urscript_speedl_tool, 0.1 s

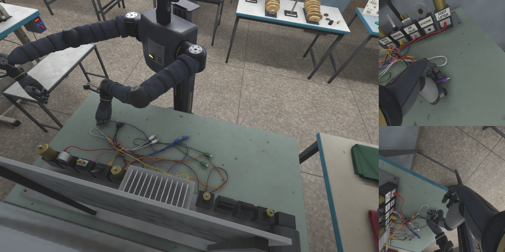R -680 709 620, 85 34 -41, -31 94 15, 10, tips 18 29 107, 18 65 108, 6 43 74, -10 41 66, -22 40 59. L -461 867 613, -26 97 1, 2 0 100, 0, tips 17 -35 105, 19 -56 107, 7 -45 63, -10 -43 56, -22 -42 51. Base. Camera 862, 4 82 57, 100 -5 0

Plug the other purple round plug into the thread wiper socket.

speedl(in_tool([0.000, 0.000, 0.000, 0.00, 0.00, 0.00]), a=5) # right
rq_move(227) # right
set_thumb([0.000, 0.000, 0.000]) # right
set_index([0.000, 0.000, 0.000]) # right
set_middle([0.000, 0.000, 0.000]) # right
set_ring([0.000, 0.000, 0.000]) # right
set_little([0.000, 0.000, 0.000]) # right
speedl(in_tool([-0.018, 0.040, -0.004, 0.00, 0.00, 0.00]), a=5) # left
rq_move(255) # left
set_thumb([0.001, 0.011, 0.002]) # left
set_index([0.000, 0.000, 0.000]) # left
set_middle([0.000, 0.000, 0.000]) # left
set_ring([0.000, 0.000, 0.000]) # left
set_little([0.000, 0.000, 0.000]) # left
set_base([0.000, 0.000, 0.00])
